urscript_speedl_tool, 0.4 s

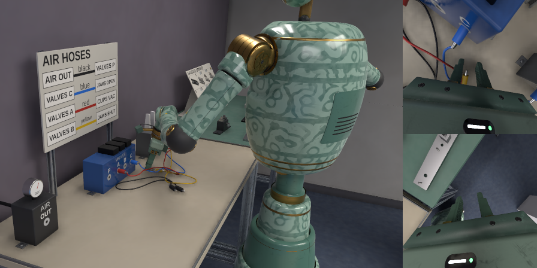R 463 476 1775, -8 94 33, 85 -11 51, 34. L -167 598 1336, -31 95 -2, -6 0 100, 28. Base. Camera 625, 2 32 95, 100 -6 0

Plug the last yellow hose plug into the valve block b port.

speedl(in_tool([0.000, 0.000, 0.000, 0.00, 0.00, 0.00]), a=5) # right
rq_move(176) # right
speedl(in_tool([-0.064, -0.006, 0.005, -0.01, 0.01, -0.01]), a=5) # left
rq_move(190) # left
set_base([0.000, 0.000, 0.000])
